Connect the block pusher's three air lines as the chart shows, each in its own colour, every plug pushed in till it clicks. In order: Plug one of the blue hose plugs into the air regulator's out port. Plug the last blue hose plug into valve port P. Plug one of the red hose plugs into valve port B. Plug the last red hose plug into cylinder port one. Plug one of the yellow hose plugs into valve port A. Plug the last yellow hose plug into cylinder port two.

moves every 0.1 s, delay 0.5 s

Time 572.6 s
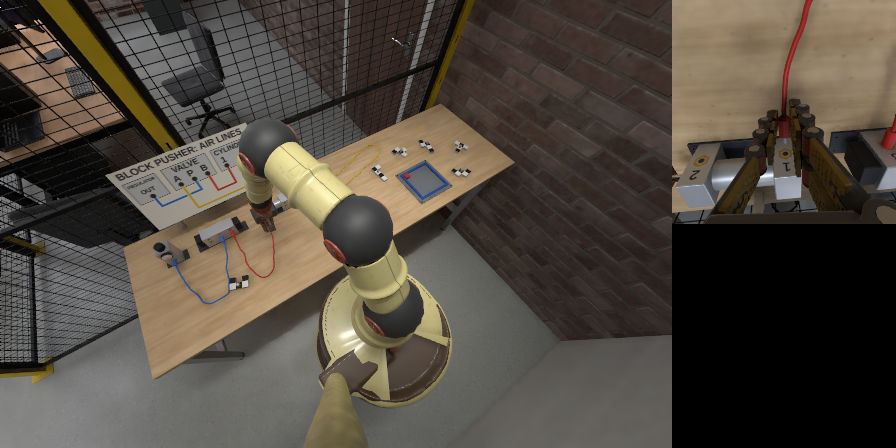C562 R427743376485598512415494447013e474583332

R495496510499500500500
R496497509
R498499506
R500500503
R499499502
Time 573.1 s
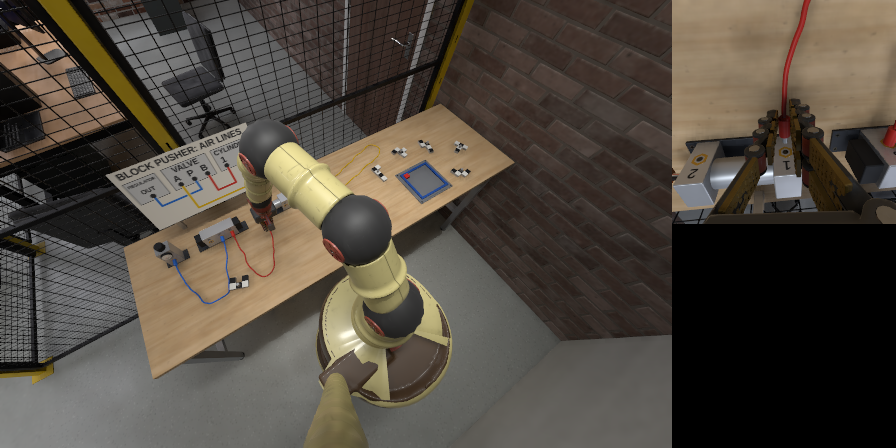C562 R427743377485598512415494447013e474584333

R499498503
R499498504
hold
hold
hold
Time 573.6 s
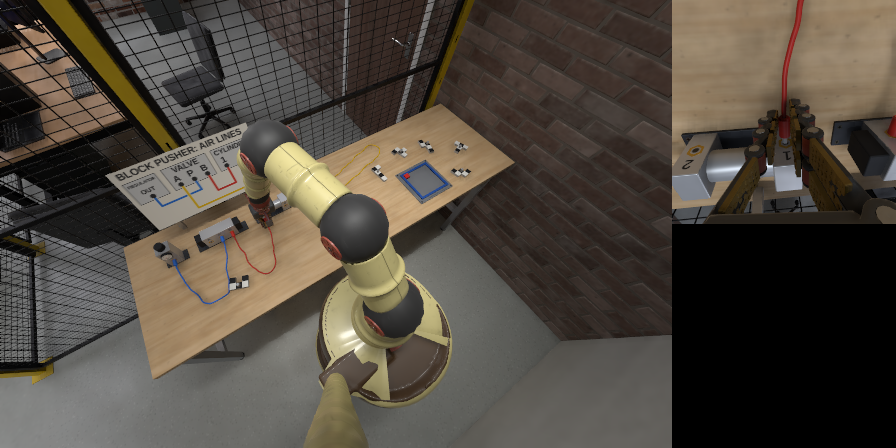C562 R424743381485598511415493447013e473585334

R498497505
R497497508
R496497510
R495497511
hold
R497498508502501501500
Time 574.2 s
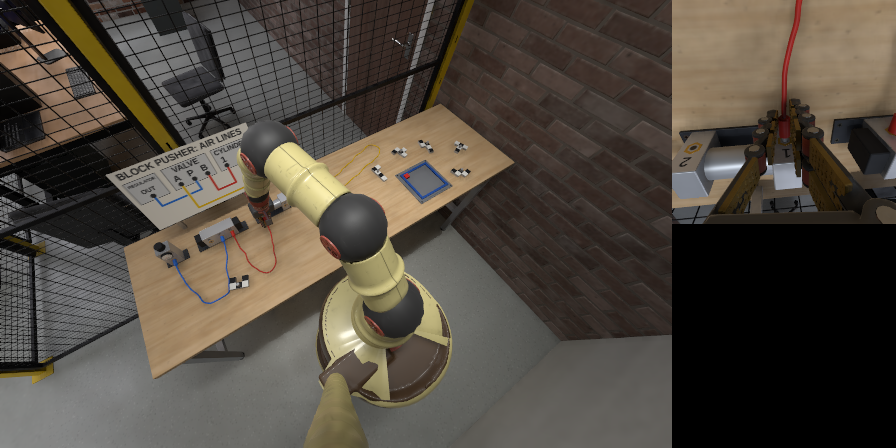C562 R424743382485598510416493447013e473586335

R500498503
R501498500
R502498499
R503498498
hold
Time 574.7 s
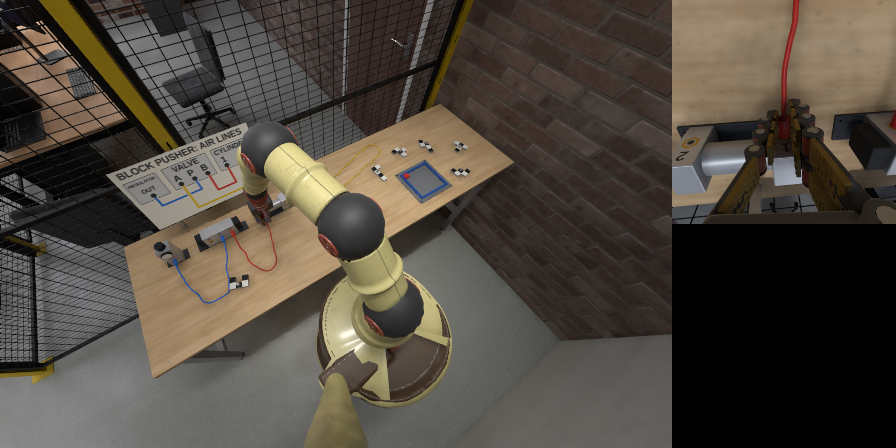C562 R422743385486599509416493447013e472587337

R503498498
hold
hold
R502498500500500500515
R501499501500500500509
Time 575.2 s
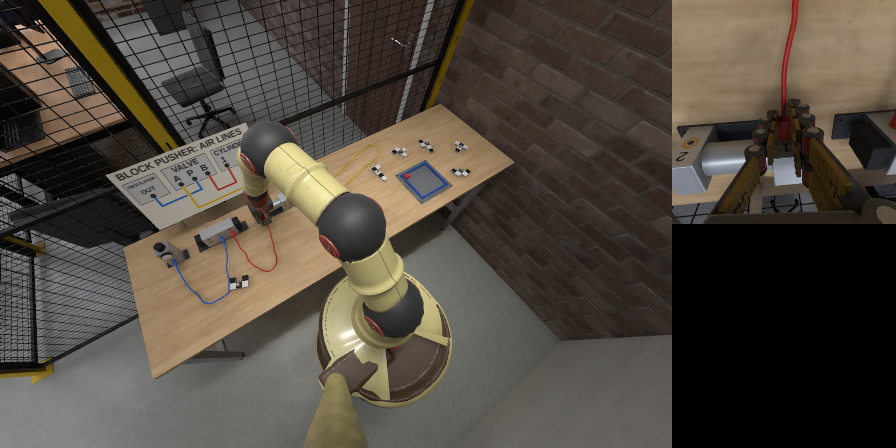C562 R423744384485598511415493447013e473586335

hold
hold
R501498501
R501496500
R503491497
R505484494
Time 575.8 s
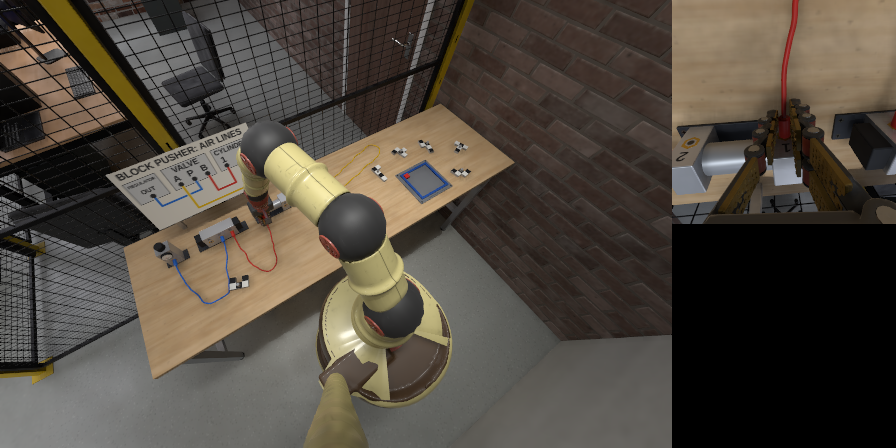C562 R423744384485598511415493447018e473587336

R508475491
R513469490500499500500
R523469494502493499500
R532474501503488498507
R535485508504485498500
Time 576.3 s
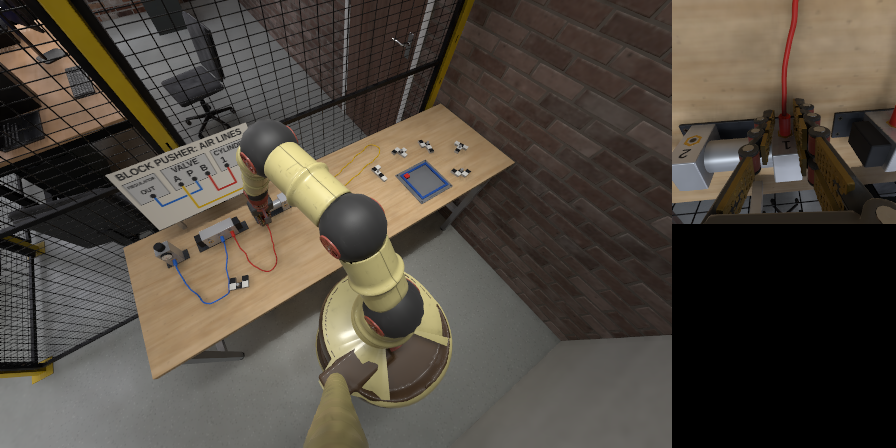C562 R423741383485598511415493447022e474584334

R533494512505483497500
R531500513505482496500
R530500513505482495500
R531500513504483495500
R531498513504483495500
